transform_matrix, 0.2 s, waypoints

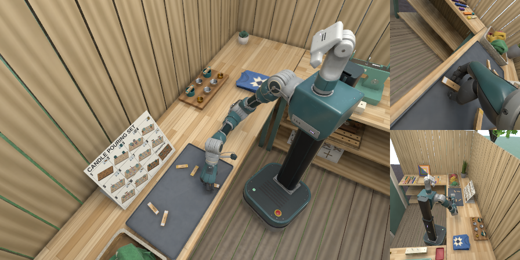R 490 -151 20, 0 1 -100, 83 56 0, 28, tips 15 25 124, 24 69 125, 7 69 125, -10 40 66, -21 39 59. Base. Camera 835 264 1187, -34 -51 -79, -78 62 -6
matrix: -0.561 0.828 -0.004 0.490 0.828 0.561 0.013 -0.151 0.013 0.004 -1.000 0.020; gripper: 0.028; thumb: 0.015 0.025 0.124; index: 0.024 0.069 0.125; middle: 0.007 0.069 0.125; ring: -0.010 0.040 0.066; little: -0.021 0.039 0.059
base: 0.000 0.000 0.000

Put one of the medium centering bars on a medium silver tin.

gripper: 0.011; thumb: 0.015 0.035 0.124; index: 0.024 0.059 0.125; middle: 0.007 0.058 0.125
